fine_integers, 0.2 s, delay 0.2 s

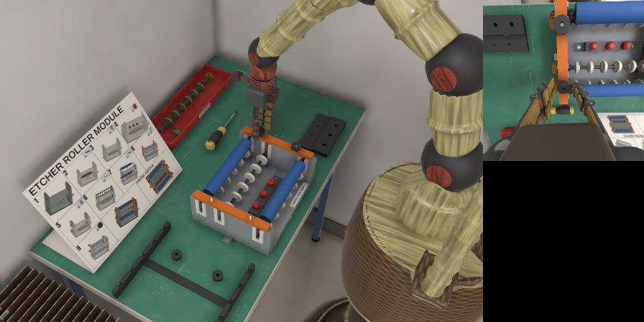R 552 -138 139, 0 0 -100, -1 100 0, 42. Base. Camera 95 818 1232, 31 -57 -76, -88 -48 0
55169,-13814,13914,-187,31403,70,4213,0,0,0

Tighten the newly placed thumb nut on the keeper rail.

55129,-13785,13826,-5992,30808,-43,4217,-10,8,4
